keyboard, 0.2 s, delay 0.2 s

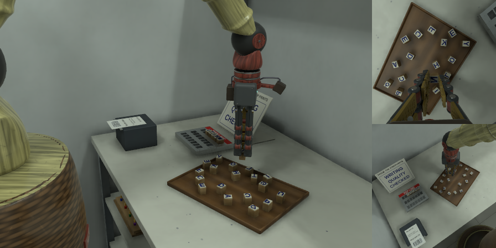R 148 421 900, 0 100 -1, 22 0 97, 19. Base. Camera 531, 0 37 93, 100 0 0

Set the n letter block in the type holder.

> a13 r1 w46 e8 x10
